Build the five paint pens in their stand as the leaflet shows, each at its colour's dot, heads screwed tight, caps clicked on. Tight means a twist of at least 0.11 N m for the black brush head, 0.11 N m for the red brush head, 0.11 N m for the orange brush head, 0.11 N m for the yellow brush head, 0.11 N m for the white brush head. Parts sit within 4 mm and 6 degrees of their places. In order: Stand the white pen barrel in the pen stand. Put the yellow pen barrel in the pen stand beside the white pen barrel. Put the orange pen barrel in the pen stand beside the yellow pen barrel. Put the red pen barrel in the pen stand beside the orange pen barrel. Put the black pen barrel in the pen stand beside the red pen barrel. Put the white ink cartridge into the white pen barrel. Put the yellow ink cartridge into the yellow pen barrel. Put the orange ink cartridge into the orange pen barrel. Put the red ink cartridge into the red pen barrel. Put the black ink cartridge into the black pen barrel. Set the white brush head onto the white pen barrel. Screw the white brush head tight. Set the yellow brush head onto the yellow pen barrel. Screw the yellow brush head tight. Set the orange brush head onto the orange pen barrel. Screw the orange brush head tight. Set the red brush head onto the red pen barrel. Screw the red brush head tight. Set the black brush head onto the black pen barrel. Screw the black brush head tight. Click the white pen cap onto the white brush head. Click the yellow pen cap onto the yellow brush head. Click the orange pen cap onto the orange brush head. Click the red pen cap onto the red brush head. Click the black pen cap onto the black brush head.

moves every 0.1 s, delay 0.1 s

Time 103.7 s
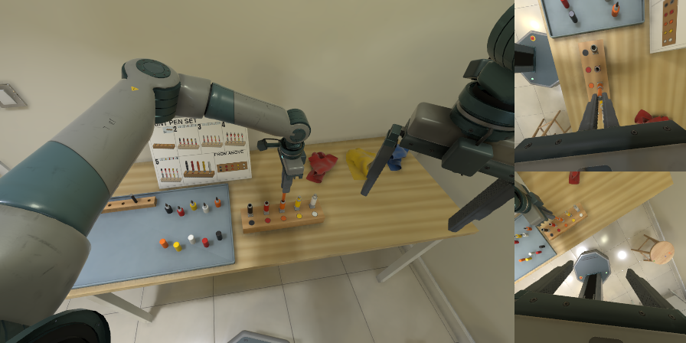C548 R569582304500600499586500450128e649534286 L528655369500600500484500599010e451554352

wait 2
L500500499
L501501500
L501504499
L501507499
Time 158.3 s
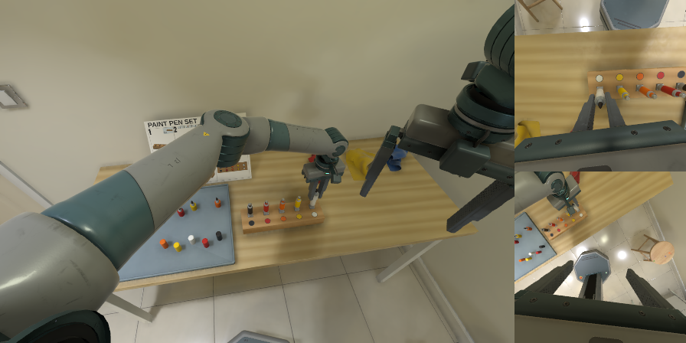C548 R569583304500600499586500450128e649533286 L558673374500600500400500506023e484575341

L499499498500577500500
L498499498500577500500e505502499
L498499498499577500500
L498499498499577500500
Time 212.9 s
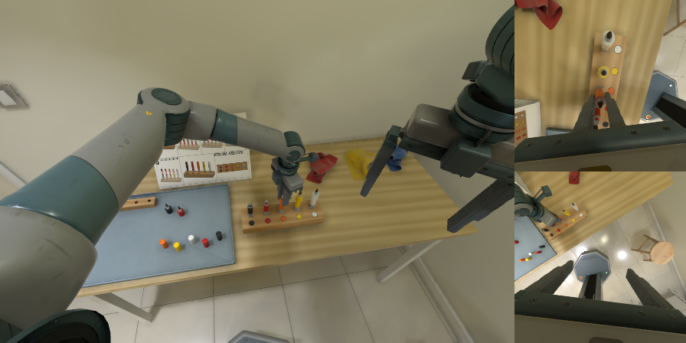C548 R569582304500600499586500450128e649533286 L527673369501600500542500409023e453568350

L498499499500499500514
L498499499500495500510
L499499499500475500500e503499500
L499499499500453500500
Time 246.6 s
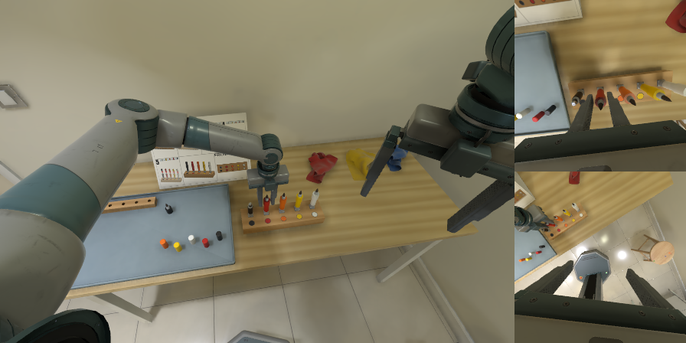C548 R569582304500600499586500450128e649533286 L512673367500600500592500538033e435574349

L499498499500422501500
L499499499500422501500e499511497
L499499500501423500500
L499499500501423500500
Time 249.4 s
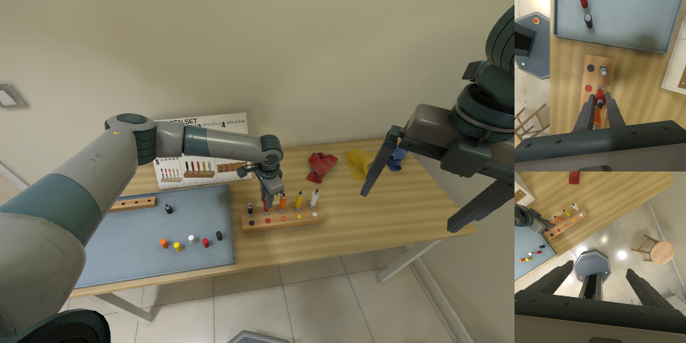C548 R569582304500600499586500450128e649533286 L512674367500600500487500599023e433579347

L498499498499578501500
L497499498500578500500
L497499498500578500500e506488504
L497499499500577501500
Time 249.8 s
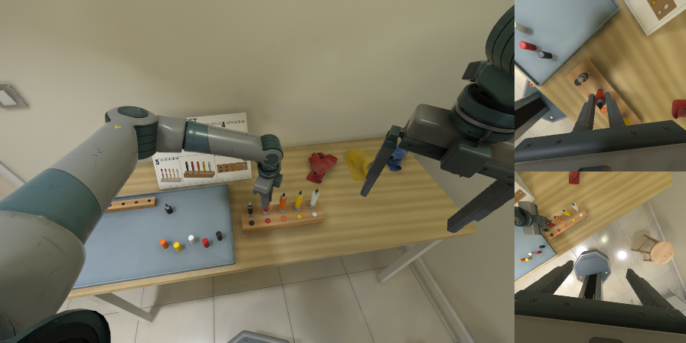C548 R569583304500600499586500450128e649533286 L512674367500600500558500582023e434576348

L497499499500577501500
L497499499500577501500
L498499500500577501500e506491502
L498499500500578501500
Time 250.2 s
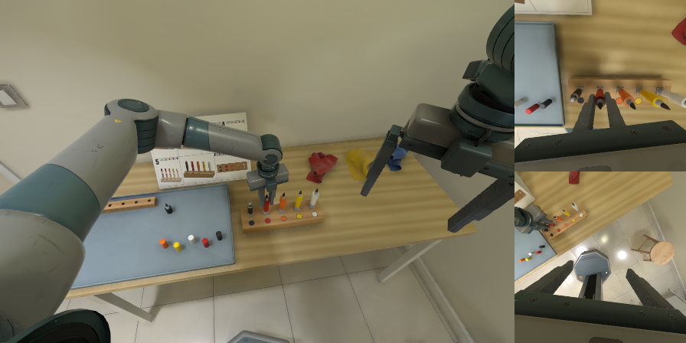C548 R569582304500600499586500450128e649533286 L512674366501600500599499511023e435572349

L498499500500578501500
L499499499501576500500e507493502
L499499499501568500500
L498499499501556500500
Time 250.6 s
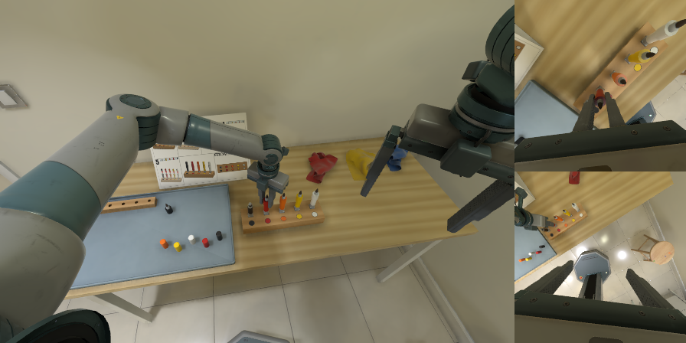C548 R569583304500600499586500450128e649533286 L512674367501600500574500433023e437570350

L498499500500538500500
hold
hold
hold
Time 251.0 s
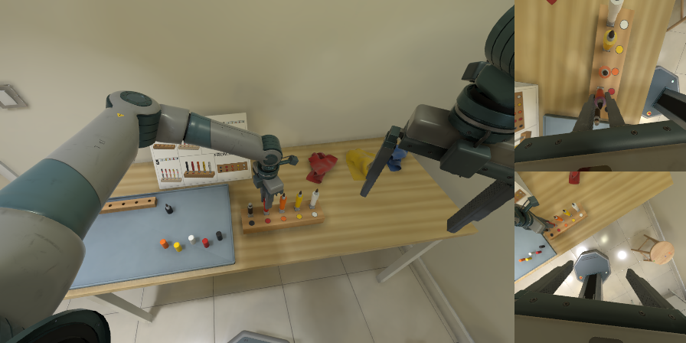C548 R569583304500600499586500450128e649533286 L512674367501600500541499409023e437569350

hold
hold
L499499499501499501514
L499499500501494501510
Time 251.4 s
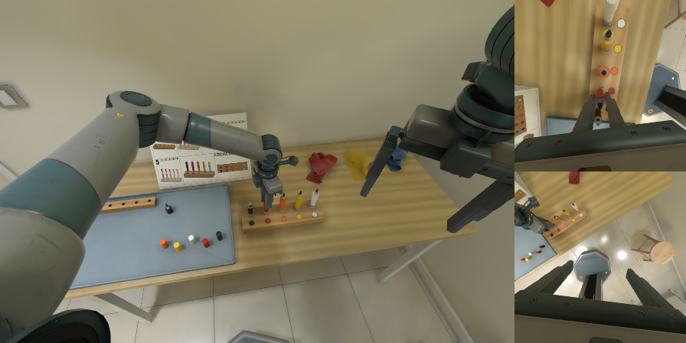C548 R569583304500600499586500450128e649533286 L512674367501600500540499408037e437569350

L500499499501475501500e503501500
L500499498500453500500
L499499498500436500500e499506499
L499499499500427500500
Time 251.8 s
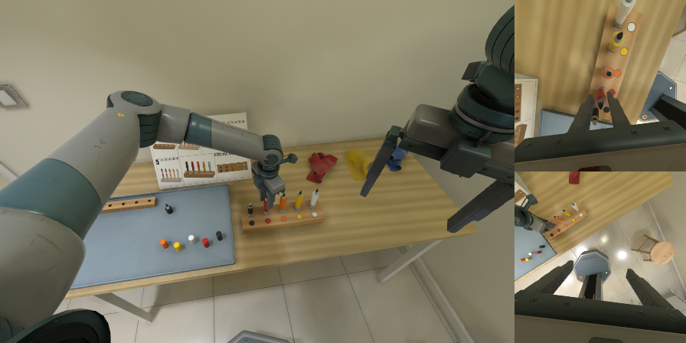C548 R569582304500600499586500450128e649533286 L512674367500600500566500425033e437570350

L498499499500424500500
L499499499500423500500e498509498
L499499499500423500500
L500499498500423500500
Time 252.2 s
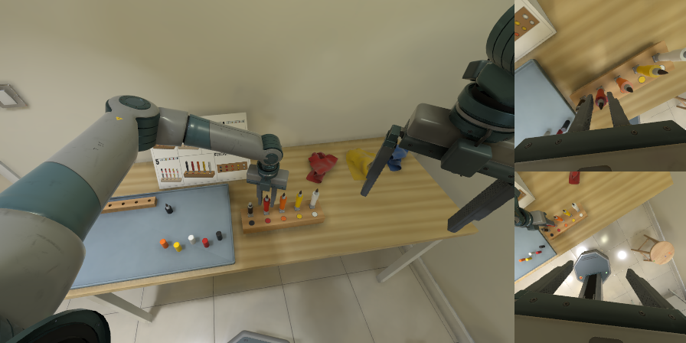C548 R569582304500600500586500450128e649533286 L512674367500600500600500498033e436572349

L499499499500422500500
L499499499500422501500e498510497
L499499499500422501500
L499499499500423501500
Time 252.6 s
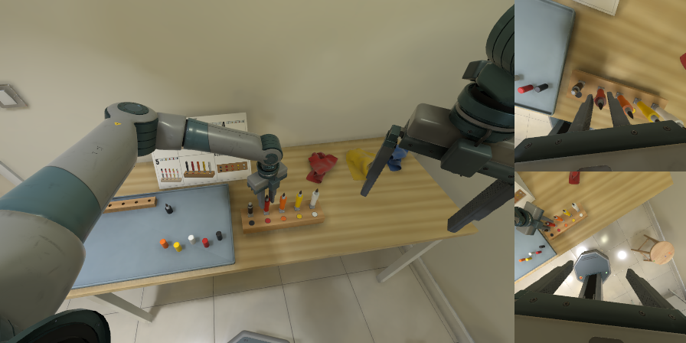C548 R569582304500600499586500450128e649533286 L512674367500600500568501574033e435576348

L499499499501423500500e499511497
L499500499501423500500
L499499499500423500500
L499499499500422500500e499513496
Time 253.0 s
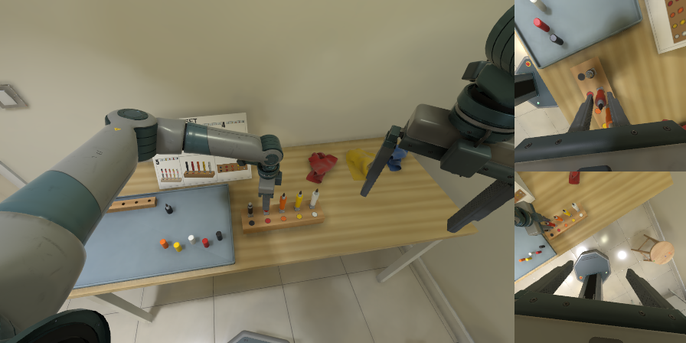C548 R569583304500600499586500450128e649533286 L512674366500600500489500599033e433580347

L499499500500422500500
L500499500500422500500
L500499499500423500500e500514496
L500500499500423500500
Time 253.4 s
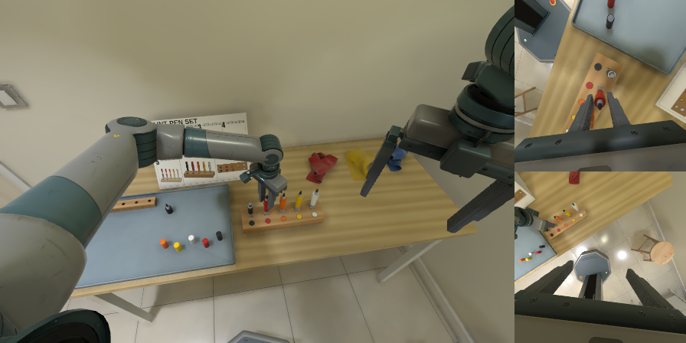C548 R569583304500600499586500450128e649533286 L512674367500600499412500548033e433584345

L499499498500424500500
L498499498500432500500e499513495
L498499499500443500500
L499499499500462500500
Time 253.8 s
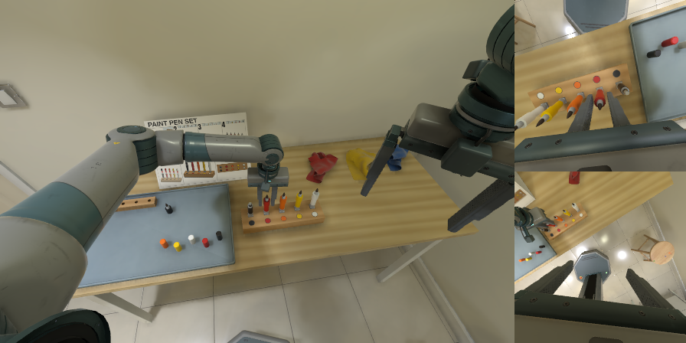C548 R569582304500600500586500450128e649533286 L512673366500600499402500481033e432588344

L499500499500479500484
L499499499501492500500
L499499499501503500500
L499499499500525500500
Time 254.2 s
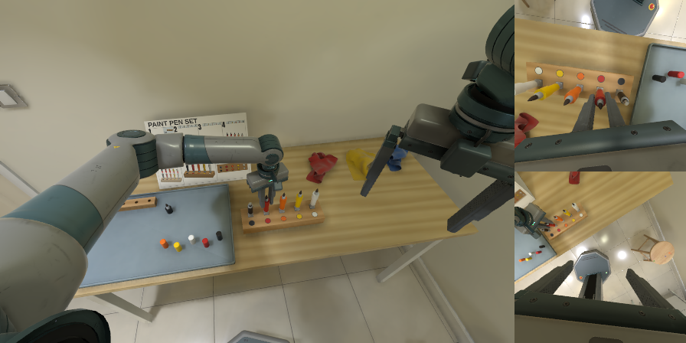C548 R569582304500600499586500450128e649533286 L512674366500600500409500458024e432589343

L499499500500548500500
L499499500500565500500e504486506
L499499499500573500500
L499499499500576500500
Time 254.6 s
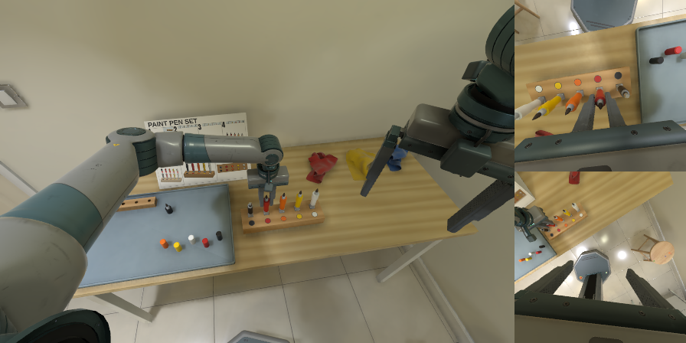C548 R569582304500600499586500450128e649533286 L512674367500600499401500516024e432586345

L499499499500577500500e505484506
L499499498500577500500
L499498498500577500500
L498498498500577500500
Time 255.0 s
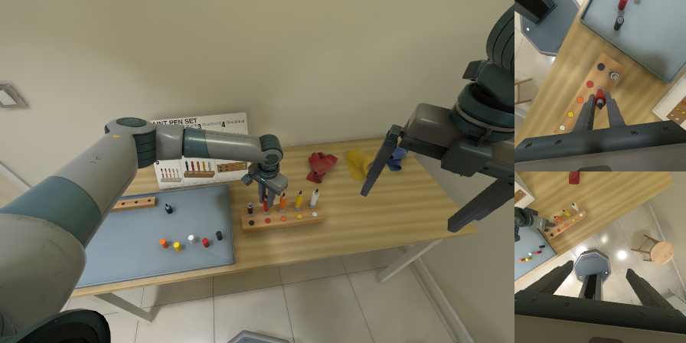C548 R569582304500600499586500450128e649533286 L512674367500600500438500579024e433581346

L498498499500577500500e507486505
L498498499500577501500
L498498498500578501500
L498499498500578501500
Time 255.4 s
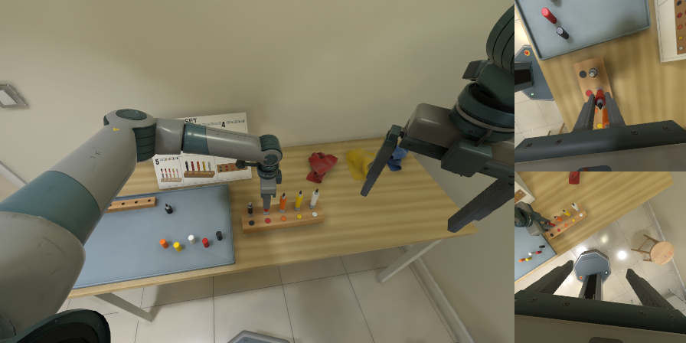C548 R569582304500600499586500450128e649533286 L512674367500600500518500598024e434577348

L499499498500578501500e507490503
L499500498500577501500
L499499498499577501500
L499499499499577501500e508490503
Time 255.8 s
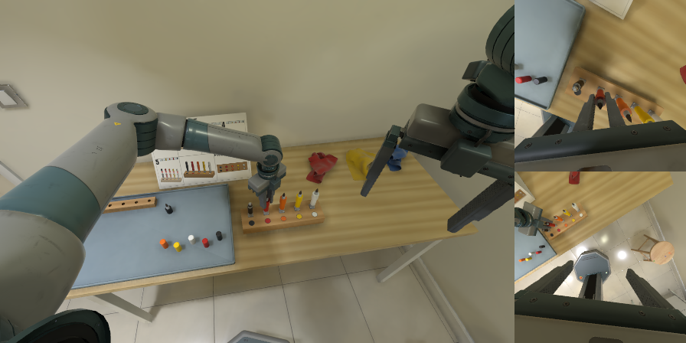C548 R569582304500600499586500450128e649533286 L512674367500600501586500551023e435574349

L498499498499578501500
L498499499499575501500
L498499499500564500500
L498499499500549500504
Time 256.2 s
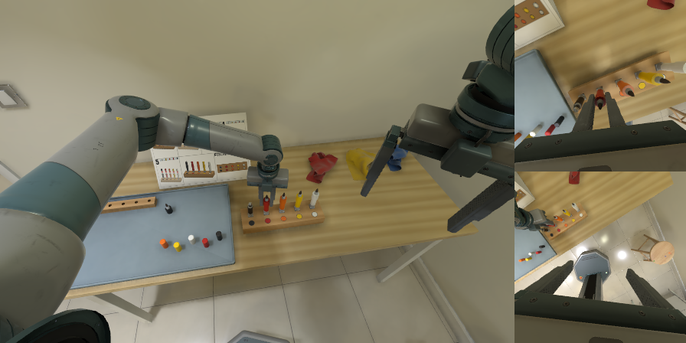C548 R569582304500600499586500450128e649533286 L512674367500600501596500472024e436571349

L498499499500531500500
L498499499500517501504
Le505497501
L499499500500503500504
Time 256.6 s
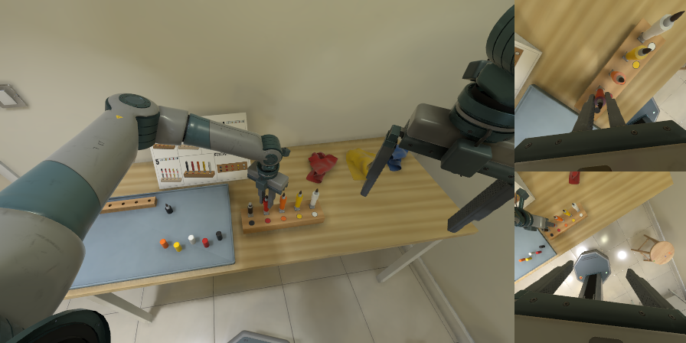C548 R569582304500600500586500450128e649533286 L512674367500600500581500441024e437570350

hold
hold
hold
hold
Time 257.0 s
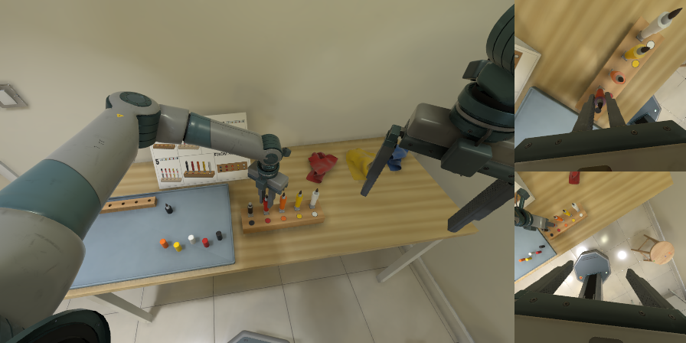C548 R569582304500600499586500450128e649533286 L512674367500600500581500441024e437570350

L499499499501501500520
hold
L499499499
L499499499500500500500
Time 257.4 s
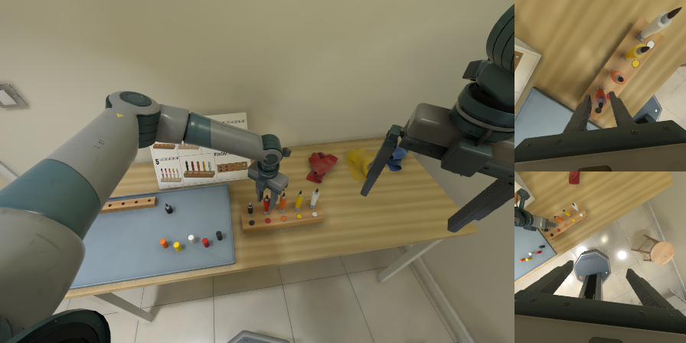C548 R569582304500600499586500450128e649533286 L512673367500600501580500440044e437569350

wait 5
L498499499
hold
hold
hold
L499497499
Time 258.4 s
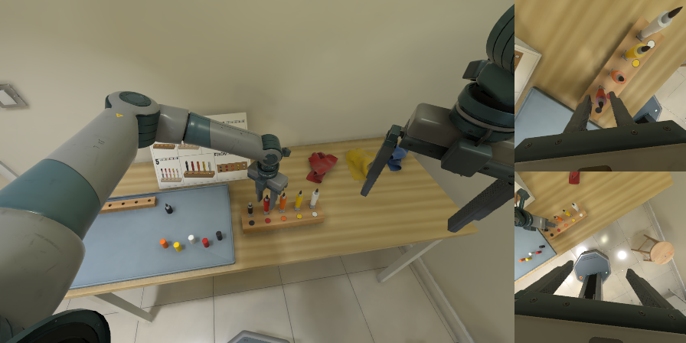C548 R569582304500600499586500450128e649533286 L512674367500600500580500440044e437569350

L500485500
L500470501500498500500
L498451501500486500500
L492438500500472500500e487465503
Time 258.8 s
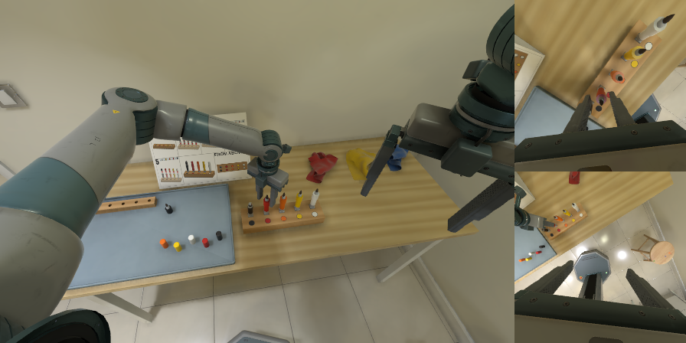C548 R569582304500600499586500450128e649533286 L512666367500600500582500443044e435565350

L478434501500460500500e472462500
L461440501500454500500e459464496
L442461502500451500500e444476490
L427483502499450500500e434487484
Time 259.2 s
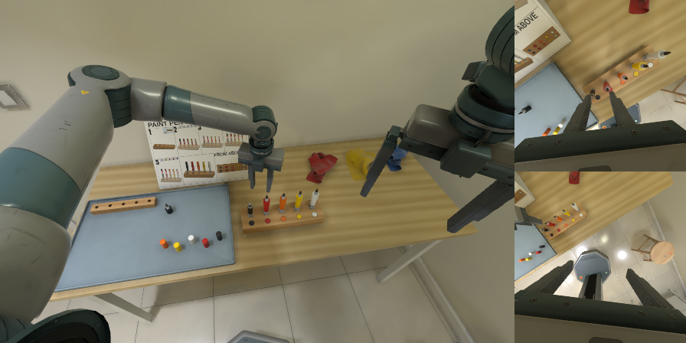C548 R569583304500600499586500450128e649534286 L502648368500600501599500486044e423554349

L419505502499449500500
L418518503499448500500
L419526503499448500500
L421529505500448501500
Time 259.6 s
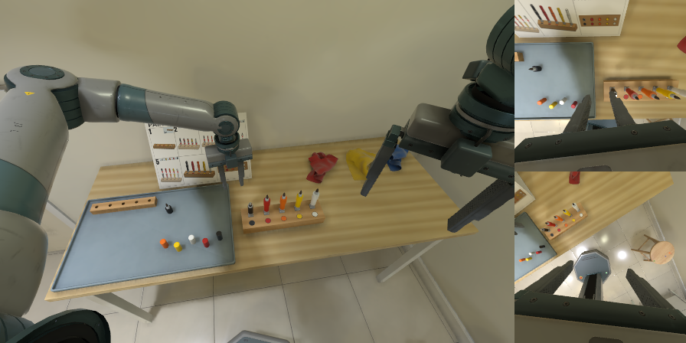C548 R569582304500600499586500450128e650533286 L474652369500600500588500548044e401555342

L421531505500448501500e449516471
L422531505500448501500e451513469
L422532505500448500500e457513470
L423532505500448500500
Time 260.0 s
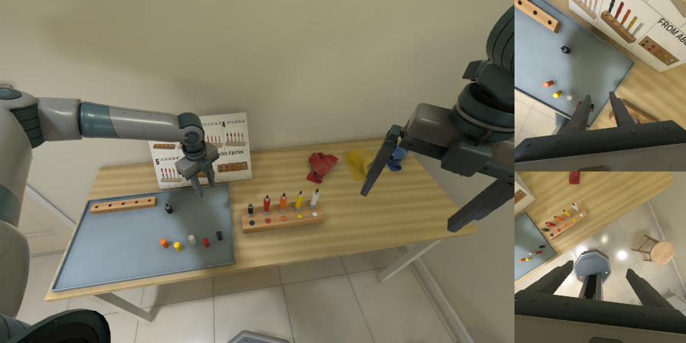C548 R569582304500600499586500450128e650533286 L452661371500600500553500585044e385560332

L423533505500449500500
L424534505500449501500
L426535504500450501500
L431535502500453501500
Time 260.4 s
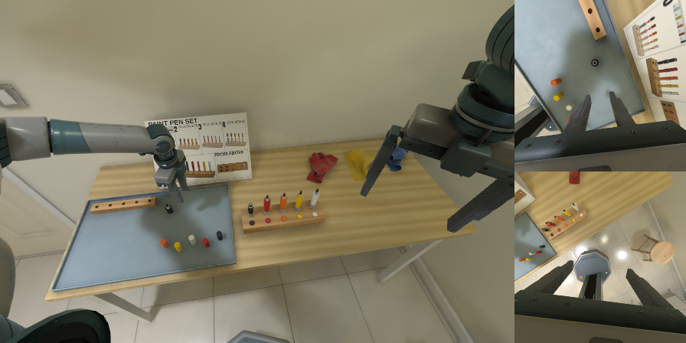C548 R569582304500600499586500450128e650533286 L429673373500600499499501600044e374565322

L445533502501460501500e487511485
L462528501501469501500e494511491
L479519501501481500500e499507497
hold
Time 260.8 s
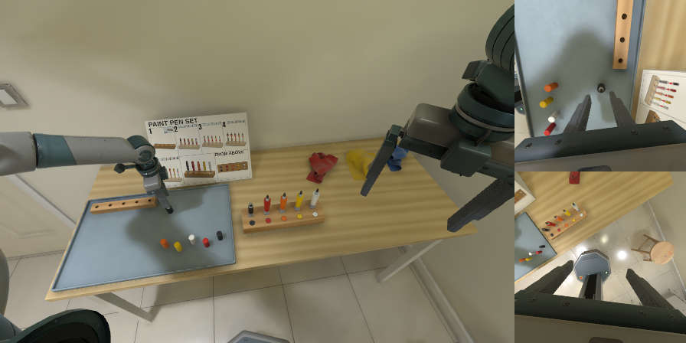C548 R569582304500600499586500450128e650533286 L414682373500600499462501593044e370568317

hold
hold
hold
hold
hold
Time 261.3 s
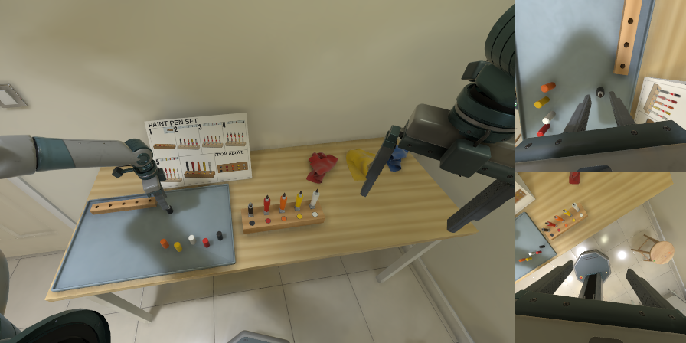C548 R569582304500600499586500450128e650533286 L413683374500600500459500591044e370569317

L500498499
L501498499
hold
L501498499
hold
L501498499
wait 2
L501508499
L502517499
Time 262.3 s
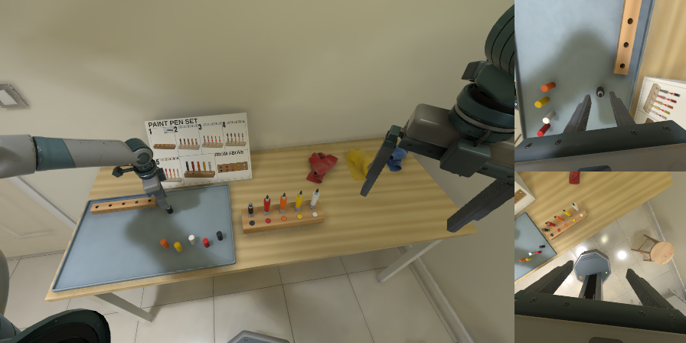C548 R569582304500600499586500450128e650533286 L413684374500600500459500591044e370569317

L502527499
L502531499
L502531499
L503527498
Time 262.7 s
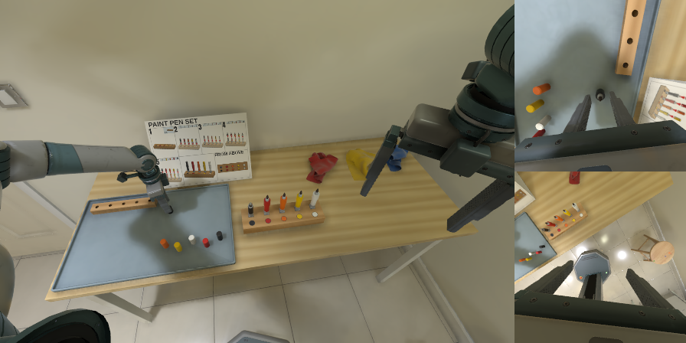C548 R569582304500600499586500450128e650533286 L414694374500600499459501591044e373574319

L503518499
hold
hold
hold
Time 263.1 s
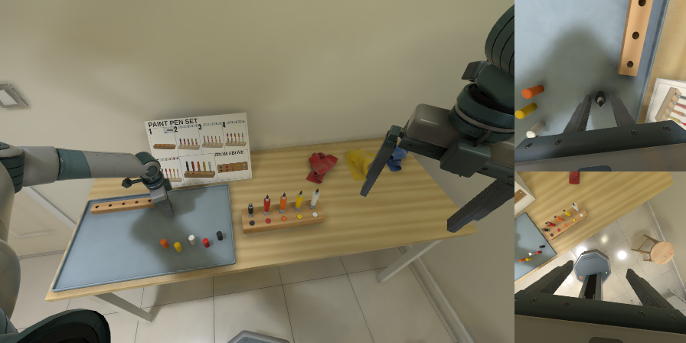C548 R569582304500600499586500450128e650533286 L414698374500600500459500591044e375577320

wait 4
L501500498
hold
hold
hold
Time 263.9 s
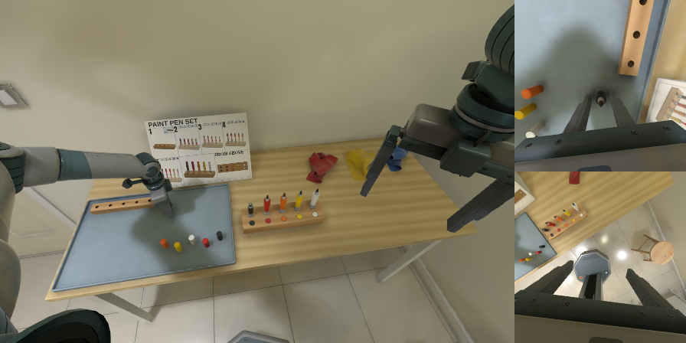C548 R569582304500600499586500450128e650533286 L414698374500600500459500591044e375577320

L499498499
L499498498500500501460
L498498498500500501460
L499498499500500500470
hold
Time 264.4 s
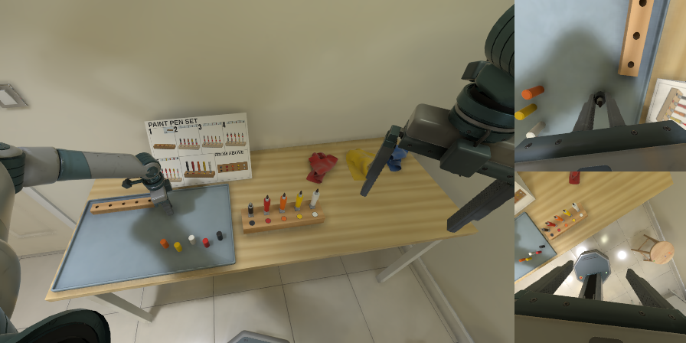C548 R569582304500600499586500450128e650533286 L414698373500600500459500591023e375577320

hold
hold
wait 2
L504487498500493500500
L510476497500485500500
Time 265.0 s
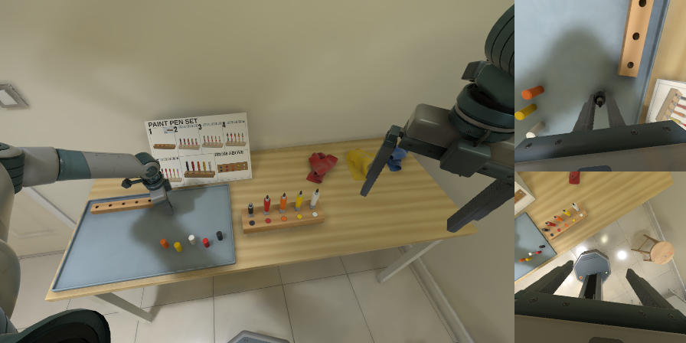C548 R569582304500600499586500450128e650533286 L414697373500600499458501591023e375577319

L526466495500472500500e500485505
L541463493500460500500e505487509
L556464491500452500500e511499511
L565468489499448500500
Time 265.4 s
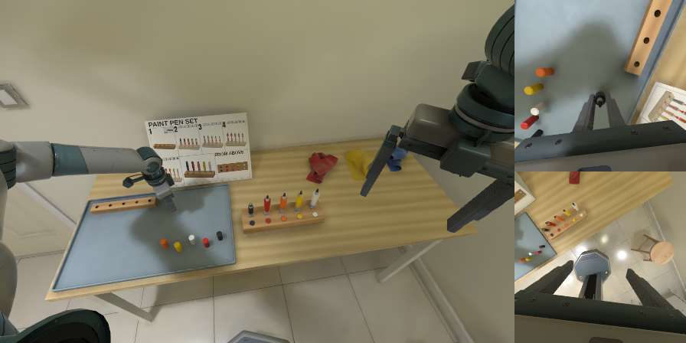C548 R569582304500600499586500450128e650533286 L422688372500600500433500574023e375573321

L570471489499445500500
L573472491500443500500
L574472491500442500500
L574472490500442500500
